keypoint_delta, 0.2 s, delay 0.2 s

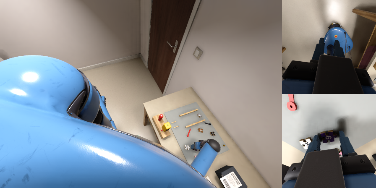R 441 919 53, 0 100 0, 97 -1 -24, 52. L -306 743 337, 0 100 0, 99 0 15, 26. Base. Camera 948, 0 85 52, 100 0 0

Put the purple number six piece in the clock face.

R500505499515500498485500504 B500500500
